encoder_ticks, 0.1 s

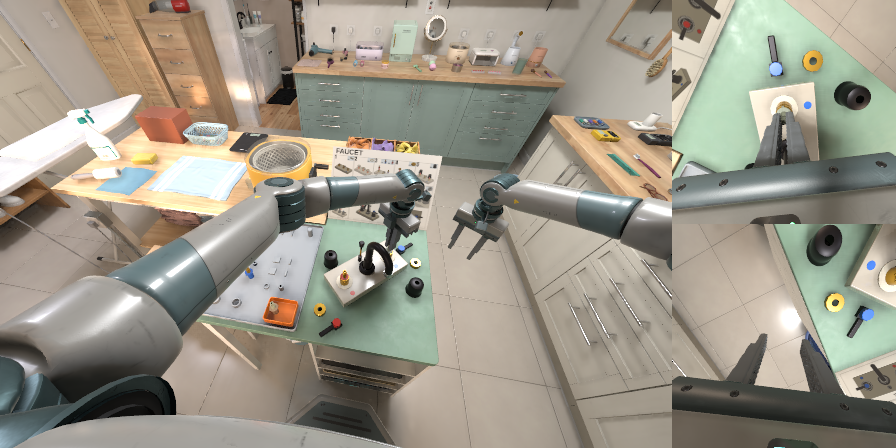R joints 81 41 -105 80 -94 68 -105, 672 -316 118, 0 0 -100, 55 84 0, 54. L joints 71 -2 -89 59 -108 82 15, 662 -86 106, 0 0 -100, -73 -68 0, 8. Torso joints 854. Base. Head 10 48. Camera 135 11 777, 66 12 -75, 17 -98 0
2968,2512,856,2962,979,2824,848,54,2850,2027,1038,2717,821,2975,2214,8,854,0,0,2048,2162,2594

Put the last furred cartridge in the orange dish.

2968,2512,856,2963,979,2824,848,54,2878,2037,1050,2751,837,3006,2231,0,854,0,0,2048,2162,2594
